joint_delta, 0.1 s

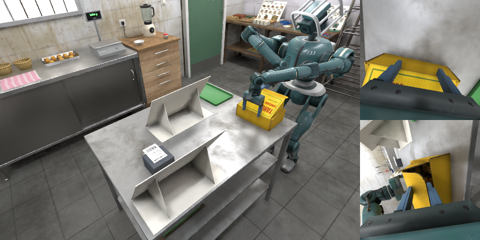R joints 121 12 -121 134 -137 86 40, 431 -36 963, 87 3 -49, -49 -2 -87, 36. L joints 98 -8 -114 26 -64 86 34, 617 21 909, 1 0 -100, 4 -100 0, 90. Torso joints 317. Base. Camera 1542 588 1634, -46 -65 -60, -79 61 -6

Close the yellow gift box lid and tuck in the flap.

R478496478474477485498498 L497495502492504508492500 B500500500
